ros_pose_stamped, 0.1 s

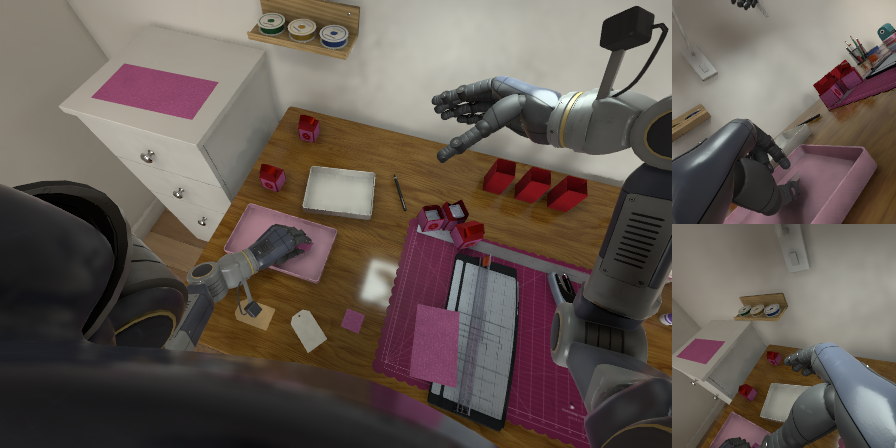R 449 -21 1158, -22 78 -58, 98 19 -11, 96, tips 15 -12 123, 21 106 124, 4 106 125, -13 107 122, -28 104 102. L 348 196 782, 53 -36 -77, -64 43 -64, 7, tips 15 -31 125, 16 -63 125, 6 -44 74, -10 -40 66, -22 -39 60. Camera 93 21 1471, 44 15 -89, 32 -95 0
right_pose: {position: {x: 0.4494, y: -0.0206, z: 1.1582}, orientation: {x: -0.586, y: -0.670, z: -0.251, w: 0.380}}
right_gripper: {position: 0.0960}
right_thumb: {thumb_x: 0.0149, thumb_y: -0.0119, thumb_z: 0.1231}
right_index: {index_x: 0.0211, index_y: 0.1056, index_z: 0.1242}
right_middle: {middle_x: 0.0039, middle_y: 0.1062, middle_z: 0.1253}
right_ring: {ring_x: -0.0125, ring_y: 0.1067, ring_z: 0.1216}
right_little: {little_x: -0.0281, little_y: 0.1043, little_z: 0.1022}
left_pose: {position: {x: 0.3482, y: 0.1957, z: 0.7823}, orientation: {x: -0.443, y: 0.829, z: -0.301, w: 0.160}}
left_gripper: {position: 0.0074}
left_thumb: {thumb_x: 0.0152, thumb_y: -0.0306, thumb_z: 0.1246}
left_index: {index_x: 0.0156, index_y: -0.0626, index_z: 0.1252}
left_middle: {middle_x: 0.0063, middle_y: -0.0435, middle_z: 0.0743}
left_ring: {ring_x: -0.0097, ring_y: -0.0401, ring_z: 0.0659}
left_little: {little_x: -0.0216, little_y: -0.0389, little_z: 0.0596}

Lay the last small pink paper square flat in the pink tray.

right_pose: {position: {x: 0.4490, y: -0.0206, z: 1.1584}, orientation: {x: -0.585, y: -0.671, z: -0.251, w: 0.380}}
left_pose: {position: {x: 0.3382, y: 0.1994, z: 0.8008}, orientation: {x: -0.439, y: 0.831, z: -0.301, w: 0.158}}
left_gripper: {position: 0.0138}
left_thumb: {thumb_x: 0.0151, thumb_y: -0.0262, thumb_z: 0.1244}
left_index: {index_x: 0.0147, index_y: -0.0671, index_z: 0.1251}
left_middle: {middle_x: 0.0063, middle_y: -0.0439, middle_z: 0.0737}
left_ring: {ring_x: -0.0098, ring_y: -0.0401, ring_z: 0.0654}
left_little: {little_x: -0.0214, little_y: -0.0389, little_z: 0.0597}
